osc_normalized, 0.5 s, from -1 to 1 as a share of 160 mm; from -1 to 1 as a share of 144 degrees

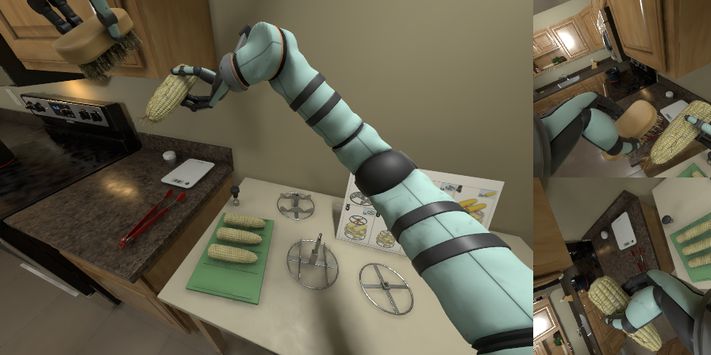R 547 141 1378, 10 98 18, 34 14 -93, 34, tips 13 15 104, 18 61 105, 4 63 105. L 435 191 1460, 40 -10 -91, -32 -95 -4, 38, tips 13 -13 105, 17 -63 105, 3 -63 105. Base. Camera 119 -5 1445, 80 -7 -60, -8 -100 1

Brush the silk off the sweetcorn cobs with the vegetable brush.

[0.000, -0.016, 0.002, 0.000, 0.000, 0.000, 0.54, 0.008, -0.004, 0.006, 0.000, 0.000, 0.000, 0.000, 0.000, 0.000, 0.077, -0.266, -0.219, 0.113, -0.026, -0.002, 0.44, 0.000, 0.000, 0.000, 0.000, 0.000, 0.000, 0.000, 0.000, 0.000, 0.000, 0.000, 0.000]
